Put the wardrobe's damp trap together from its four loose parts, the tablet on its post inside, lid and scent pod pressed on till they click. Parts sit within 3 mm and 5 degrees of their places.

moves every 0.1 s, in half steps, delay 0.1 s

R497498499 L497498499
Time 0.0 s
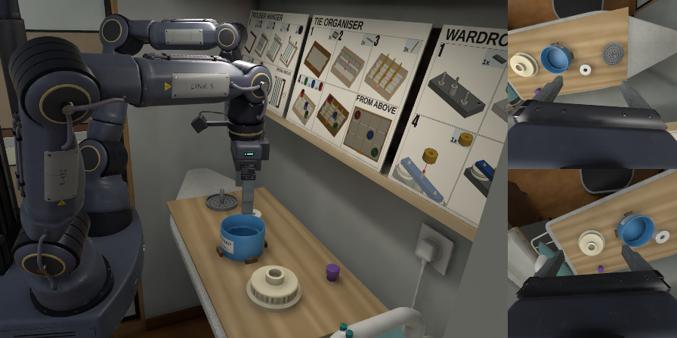C523 R501587421500600500486500599110e439522372 L489574500500600500486500599110e414519522

R504514499 L496514508
R517536501500500500460 L493536519500500500460
R532562501 L493562533500500500460
R540582499 L493582543500500500460
R545594499 L489596548500500500460
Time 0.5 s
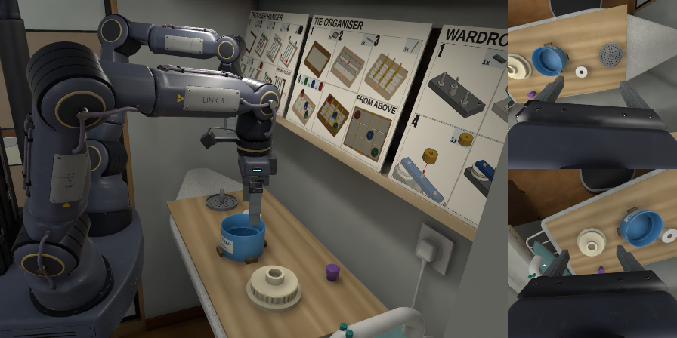C523 R507600421499600500486500599076e447525374 L488587507499600500486500599091e412520523

R544594502 L488598547499500498460
R543594503 L486600543499500498469
R540592502 L486602543
R529578500 L486598540502500499500
R514562500 L488596539
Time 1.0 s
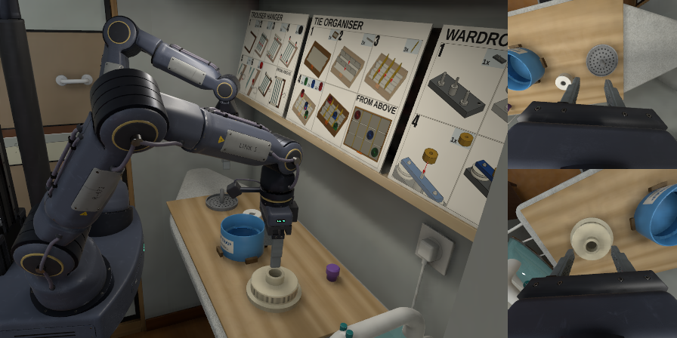C523 R518625421499600500486500599070e463533377 L485615519500600500486500599046e415521526

R504540499 L489584531
L491562518
L494538509
hold
hold
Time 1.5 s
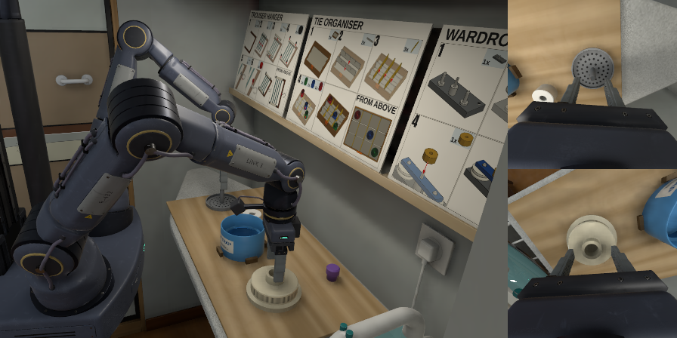C523 R519630421500600500486500599070e465535377 L483630524500600500486500599046e422523527

R499500498
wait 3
R496498498
L497498499
hold
hold
L494518499
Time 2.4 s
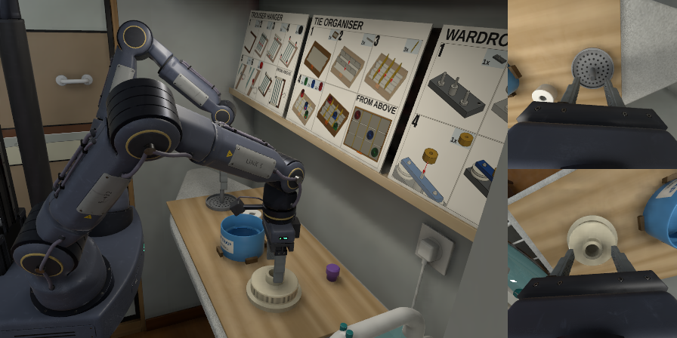C523 R519630421500600500486500599070e465535377 L483630524500600500486500599046e421523527

L492538498
L492548498
L494548499
L494540499
L496526501
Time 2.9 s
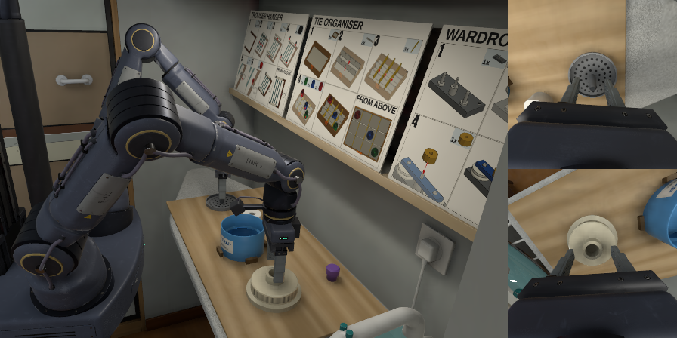C523 R519630421500600500486500599070e465535377 L482641524500600500486500599046e429525527

L497512499
hold
hold
L498498501500500500460
L498498501500500500460
L499498498500500500460
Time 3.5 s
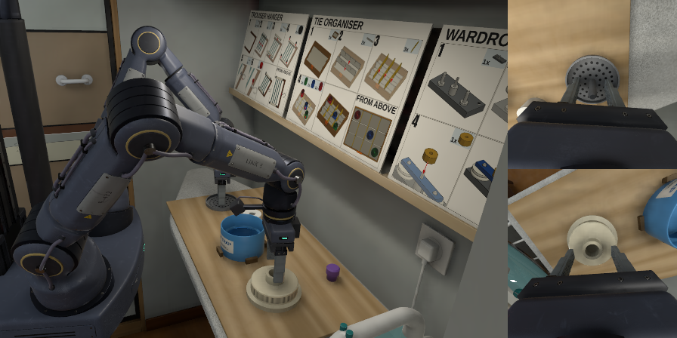C523 R519630421500600500486500599070e465535377 L482643524500600500486500599046e430526528

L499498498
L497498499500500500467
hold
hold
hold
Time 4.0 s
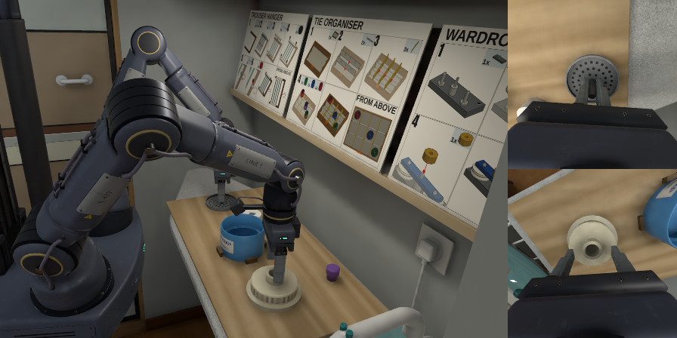C523 R519630421500600500486500599070e465535377 L482643524500600500486500599013e430526528

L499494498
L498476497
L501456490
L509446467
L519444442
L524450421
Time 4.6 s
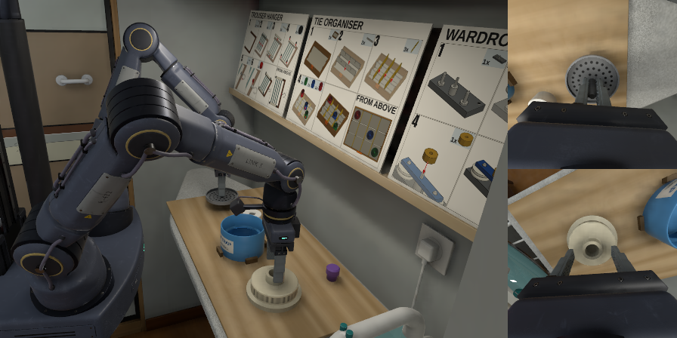C523 R519630421500600500486500599070e465535377 L483634519500600500486500599014e424523525

L527456410
L526464408
L525466404
L522470403
L522472403
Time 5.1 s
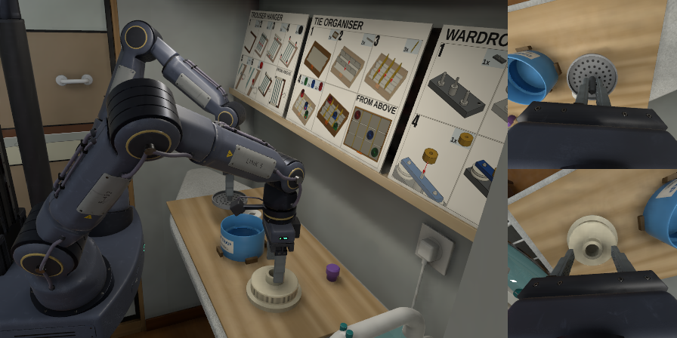C523 R519630421500600500486500599070e465535377 L491623494500600500486500599012e430522517

L523476405
L524480407
L527488410
L529496413
L520510436
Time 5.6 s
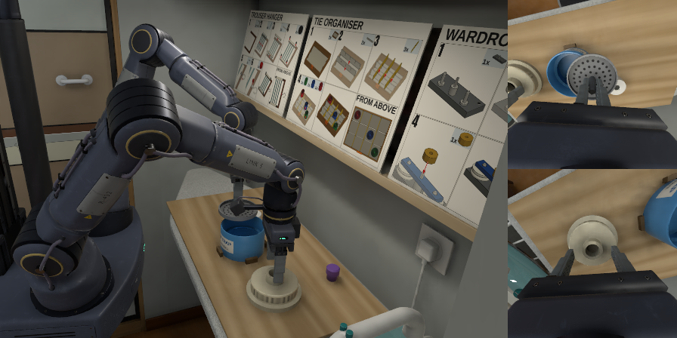C523 R519630421500600500486500599070e465535377 L498618468500600500486500599012e440525505

L508520466
R498498501 L501516487
L497508499
hold
hold
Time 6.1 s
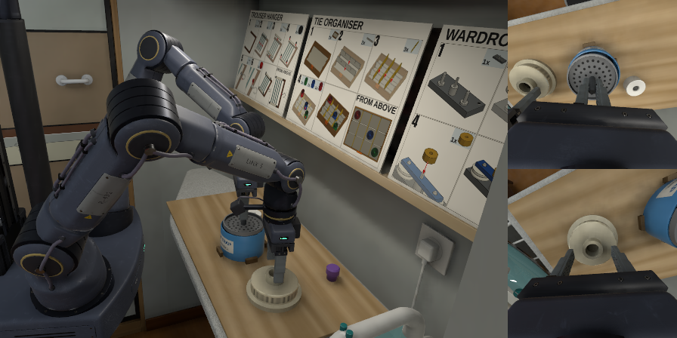C523 R519630421500600500486500599070e465535377 L500622461500600500486500599012e443527502

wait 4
L497500502
hold
hold
hold
L498508501
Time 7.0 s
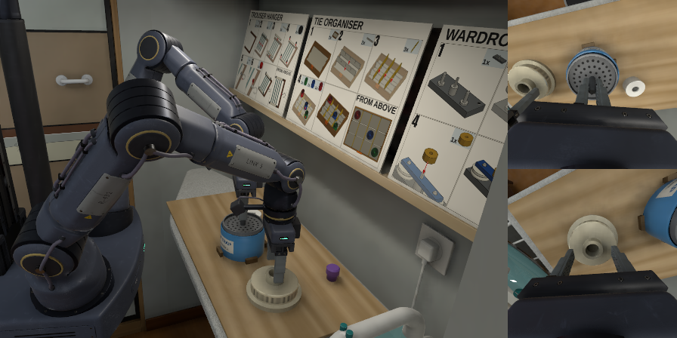C523 R519630421500600500486500599070e465535377 L500622462500600500486500599012e443527502

L496518501
L497526502
L499526503
L499522503
L498516501500500500528
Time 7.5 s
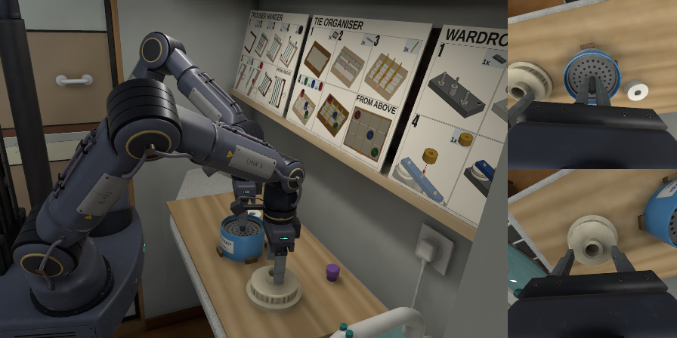C523 R519630421500600500486500599070e465535377 L500628462500600500486500599012e446528501

L498508501
hold
hold
hold
hold
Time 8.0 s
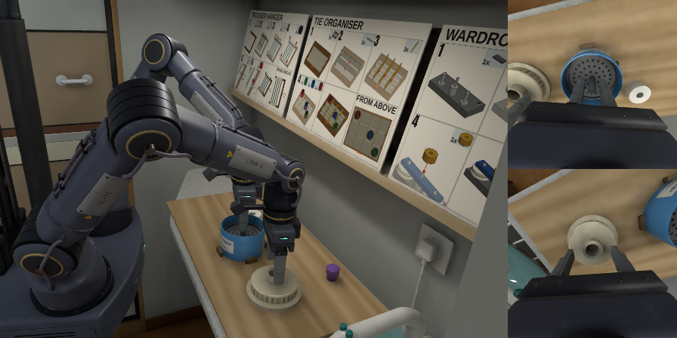C523 R519630421500600500486500599070e465535377 L500629462500600500486500599040e446528501

hold
hold
L498476501
L499450506
L503434522
L507436543500500500540
